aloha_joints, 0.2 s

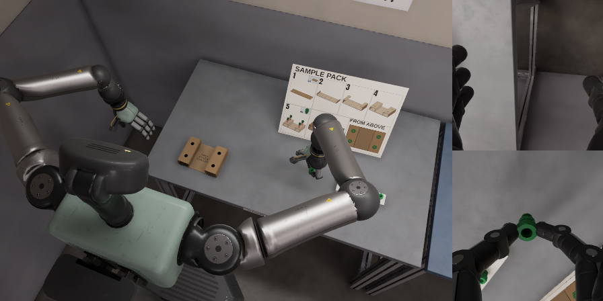R joints 100 55 -117 91 -70 5 88, 544 -387 94, 1 1 -100, 79 61 1, 14, tips 0 -18 144, 23 79 145, 0 14 146, -23 87 141. L joints 108 60 -121 111 -66 9 46, 475 309 121, -1 -15 -99, 5 99 -15, 116, tips 0 67 145, 23 -66 147, 0 -66 146, -23 -66 146. Torso joints 804. Base. Camera -99 -364 1348, 43 21 -88, 36 -93 -5
[1.881, 1.051, -2.114, 1.929, -1.156, 0.154, 0.801, 0.92, 0.000, 0.067, 0.145, 0.023, -0.066, 0.147, 0.000, -0.066, 0.146, -0.023, -0.066, 0.146, 1.745, 0.958, -2.042, 1.582, -1.225, 0.091, 1.533, 0.11, 0.000, -0.018, 0.144, 0.023, 0.079, 0.145, 0.000, 0.014, 0.146, -0.023, 0.087, 0.141, 0.804, 0.000, 0.000, 0.000]

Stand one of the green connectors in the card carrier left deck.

[1.882, 1.052, -2.113, 1.931, -1.157, 0.154, 0.801, 0.92, 0.000, 0.067, 0.146, 0.023, -0.066, 0.147, 0.000, -0.066, 0.146, -0.023, -0.066, 0.146, 1.721, 0.901, -1.992, 1.664, -1.229, 0.064, 1.627, 0.00, 0.000, -0.005, 0.139, 0.023, 0.079, 0.145, 0.000, -0.006, 0.136, -0.023, 0.089, 0.140, 0.805, 0.000, 0.000, 0.000]
